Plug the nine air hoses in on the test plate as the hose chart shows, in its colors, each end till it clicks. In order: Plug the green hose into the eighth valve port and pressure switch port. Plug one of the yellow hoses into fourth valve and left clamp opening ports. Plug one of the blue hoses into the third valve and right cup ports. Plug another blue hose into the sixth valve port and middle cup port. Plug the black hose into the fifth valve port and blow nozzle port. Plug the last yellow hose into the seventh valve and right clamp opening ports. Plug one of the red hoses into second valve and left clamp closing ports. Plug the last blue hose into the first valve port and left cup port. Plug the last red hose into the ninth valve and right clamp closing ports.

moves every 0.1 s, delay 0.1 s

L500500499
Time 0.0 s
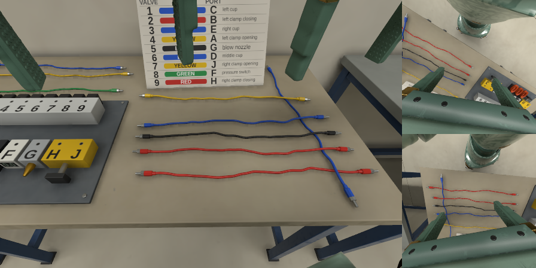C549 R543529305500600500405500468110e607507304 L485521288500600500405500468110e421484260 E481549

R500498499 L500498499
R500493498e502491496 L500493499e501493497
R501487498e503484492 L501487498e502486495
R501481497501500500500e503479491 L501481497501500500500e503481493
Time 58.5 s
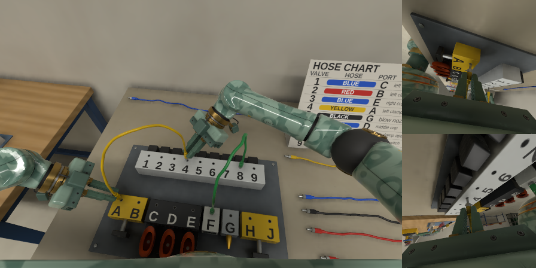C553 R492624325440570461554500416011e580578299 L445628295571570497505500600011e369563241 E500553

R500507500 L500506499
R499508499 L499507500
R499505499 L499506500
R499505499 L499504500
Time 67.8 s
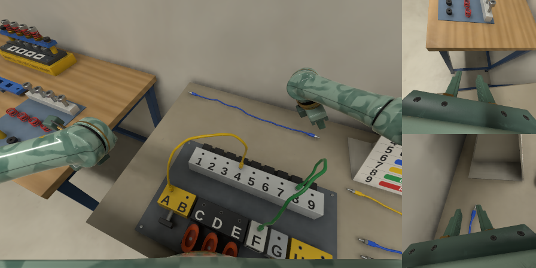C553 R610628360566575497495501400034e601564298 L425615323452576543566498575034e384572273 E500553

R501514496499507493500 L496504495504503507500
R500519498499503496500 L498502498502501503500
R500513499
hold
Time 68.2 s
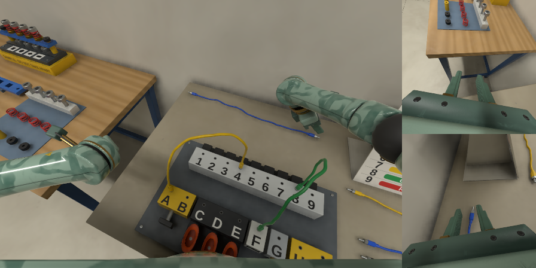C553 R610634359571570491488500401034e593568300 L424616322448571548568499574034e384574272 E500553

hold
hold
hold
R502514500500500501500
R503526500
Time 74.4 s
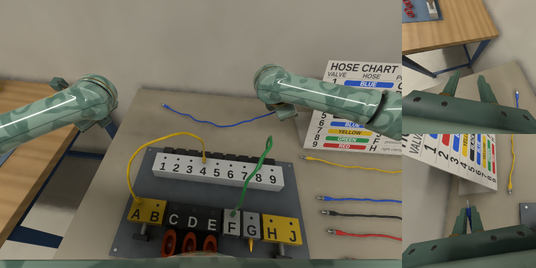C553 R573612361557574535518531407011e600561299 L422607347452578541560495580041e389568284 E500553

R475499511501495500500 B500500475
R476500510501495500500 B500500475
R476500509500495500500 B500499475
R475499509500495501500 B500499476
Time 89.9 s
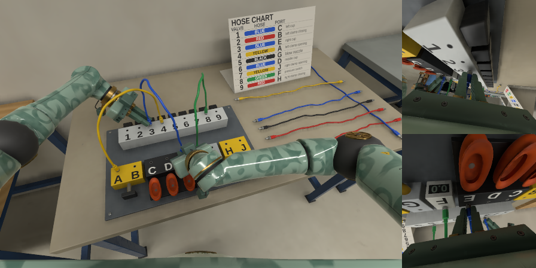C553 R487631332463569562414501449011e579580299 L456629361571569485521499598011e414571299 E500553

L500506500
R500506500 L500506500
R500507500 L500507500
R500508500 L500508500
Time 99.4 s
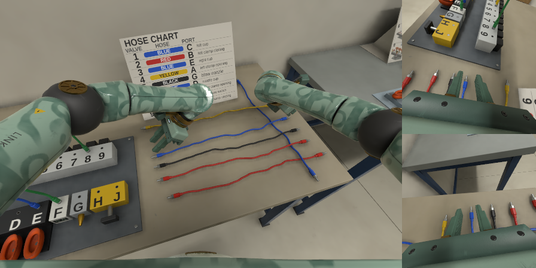C553 R588632379563571531544500410031e586569302 L464630336433571476466500594029e450562308 E500553

hold
R499500500
hold
hold
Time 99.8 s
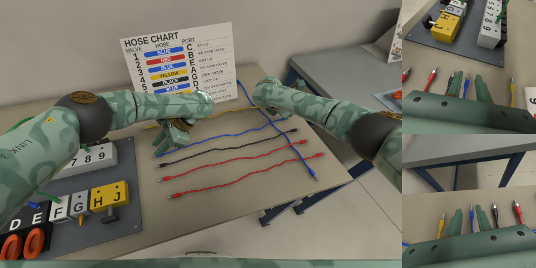C553 R588634379563571532545500411031e585570302 L464633335433571476466500594029e450563308 E500553

hold
hold
L500500501
hold
hold
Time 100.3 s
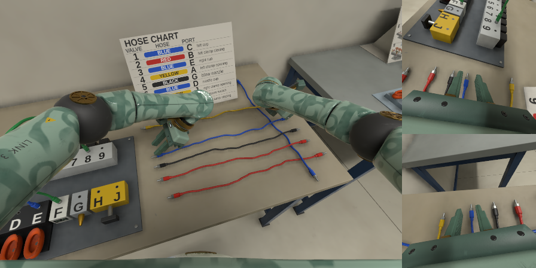C553 R588634379563571532545500411031e585570302 L464633336433571476466500594029e451563308 E500553

L500499499
hold
R501506500 L500506499
R503518501 L501519500
R504522501501500499500 L502523500
R502517500 L502518500
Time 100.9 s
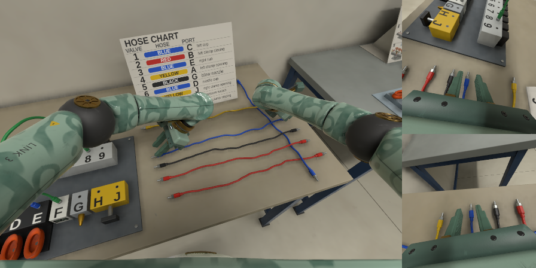C553 R589639380563571532545500411031e582572302 L464638336433571476466500594029e454568306 E500553

R500511499 L501512499
R500506499 L500506499
R500503499 L500503500
hold
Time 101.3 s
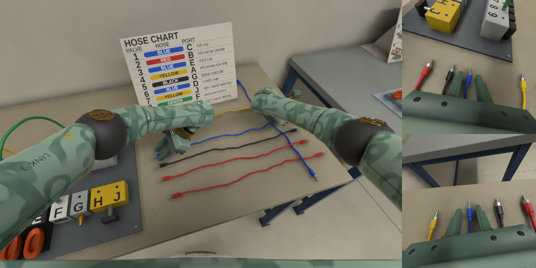C553 R589644380564570532545500411031e580574302 L465643336433571476466500594029e456571304 E500553

hold
R500500499500500500469 L500499499500500500471
hold
hold
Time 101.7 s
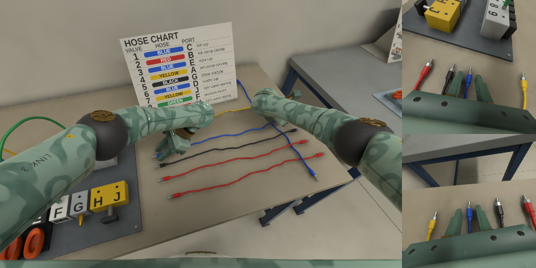C553 R589644380564570532545500411012e580574302 L465643336433571476466500594011e456571304 E500553

R500499500
hold
hold
hold
R499489499500499501500 L500487499500500499500
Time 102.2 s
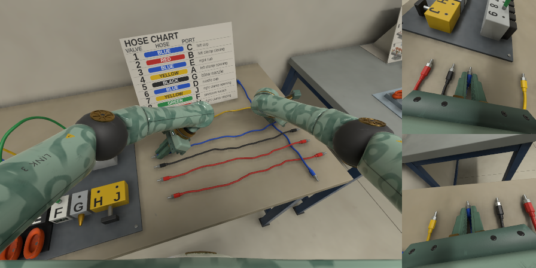C553 R589644380564570532545500411011e580574302 L465643336433571476466500594011e456571304 E500553

R498479497499498503500 L499473498500500498500
R496475494499497505500 L498463495501500495500
R493476492498496508500e530486495 L498458491502499493500
R490478489497494510500e532485493 L497454488502498491500
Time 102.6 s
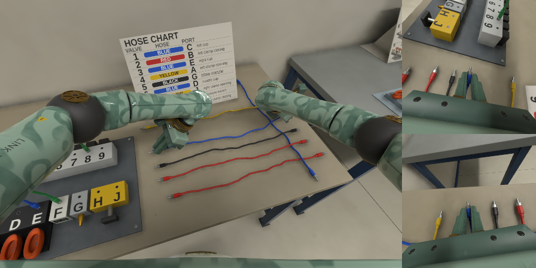C553 R587635378556575534549502413011e591569300 L464629334439576479467499594011e443559310 E500553

R488481487497492512500 L498453487502498489500
R487483485496491514500 L499454485502499488500
R485484483495491514500 L499454484502499487500
R484486482495491514500 L499455483503499486500
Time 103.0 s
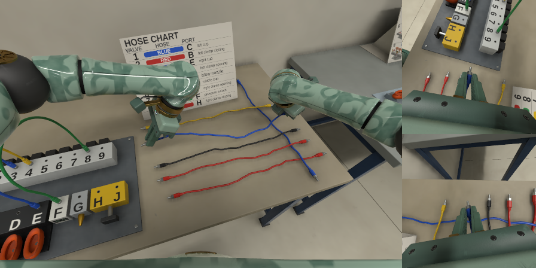C553 R581627371537586536559508420011e604564296 L464609328454587482466501594011e425543311 E500553

R483487481494491514500 L500456483503500486500
R482487480493490514500 L501457484503500486500e466479488
R482487480493490514500 L502457484503500485500e467482486
R481487479493491514500 L503457483503501484500e469485485
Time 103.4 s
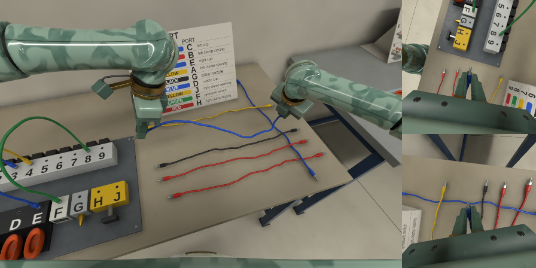C553 R574622363514594531568514428011e612561291 L464591321474596488467503594011e410533306 E500553

R479486477492491513500 L504457482503501484500
R479485478492491512500 L505458482503502484500
R481484479492491512500 L506459482503502484500
R482484480492492510500 L506463484502502486500
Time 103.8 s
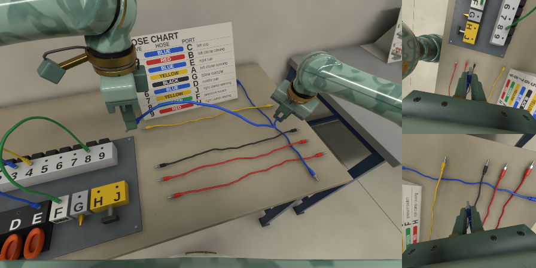C553 R564615353491598519575520436011e617559288 L466570313500600494471505595011e399527299 E500553

R485486483493493508500 L505468486502502488500
R491492490495495505500 L503481491501501492500
R497497496
hold
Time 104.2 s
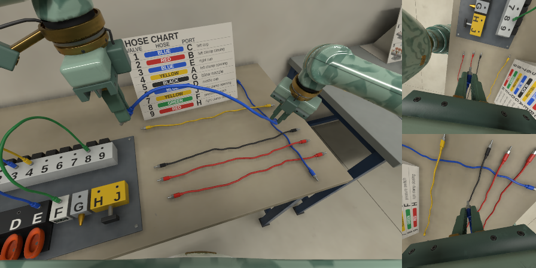C553 R561612349484598513577521439011e618558288 L468564310509600496473507596011e395525295 E500553

hold
hold
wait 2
R499500499 L501499499
hold
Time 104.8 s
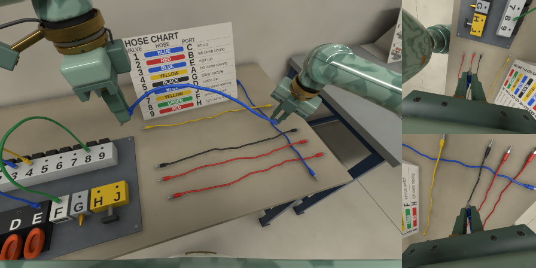C553 R561612349484598513577521439011e617558288 L468564310509600495473507596011e395525295 E500553

hold
hold
B501501503
B503503511
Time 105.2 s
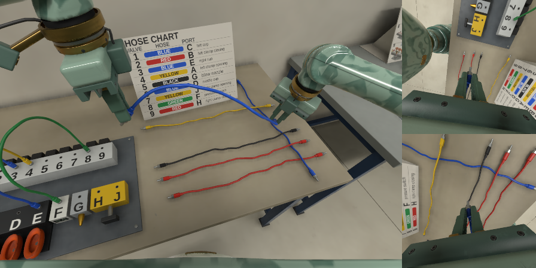C553 R561612349484598513577521439011e617558288 L468564310509600495473507596011e395525296 E500553

L499500500 B506506523
B510510535
R498499501500500499500 B513514546
B515517556
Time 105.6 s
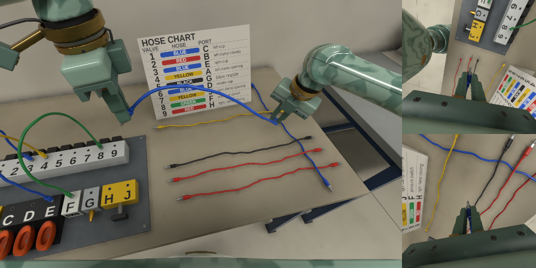C553 R561612349484598513577521440011e617558288 L468564310509600495473507596011e395525295 E500553

B516520564
B518522570
B519523575
B520523576
